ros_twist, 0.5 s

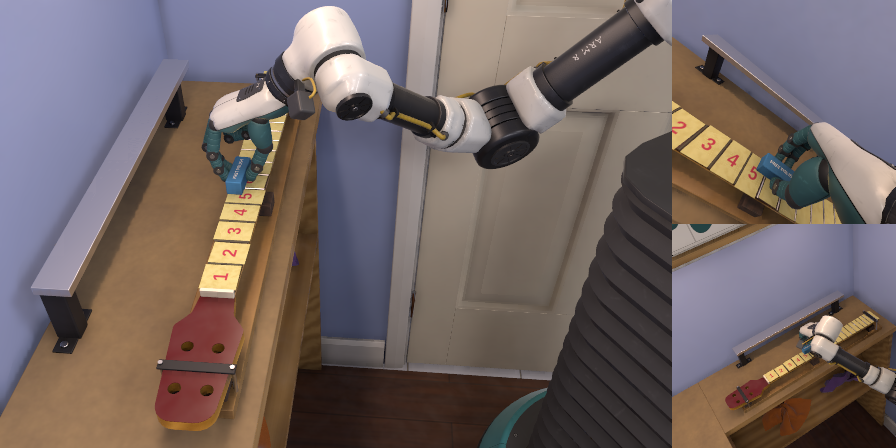R 551 -430 65, 9 -6 -99, 82 -57 11, 17, tips 16 30 124, 24 62 125, 5 62 125, -10 43 56, -22 42 51. Base. Camera 800 279 617, -37 -65 -66, -87 50 0

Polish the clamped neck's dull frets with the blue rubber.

twist: {linear: {x: -0.052, y: 0.036, z: 0.000}, angular: {x: 0.00, y: 0.00, z: 0.00}}
gripper: {position: 0.002}
thumb: {thumb_x: -0.001, thumb_y: -0.002, thumb_z: 0.001}
index: {index_x: 0.000, index_y: 0.000, index_z: 0.000}
middle: {middle_x: 0.000, middle_y: 0.000, middle_z: 0.000}
ring: {ring_x: 0.000, ring_y: 0.000, ring_z: 0.000}
little: {little_x: 0.000, little_y: 0.000, little_z: 0.000}
cmd_vel: {linear: {x: 0.000, y: 0.000}, angular: {z: 0.000}}
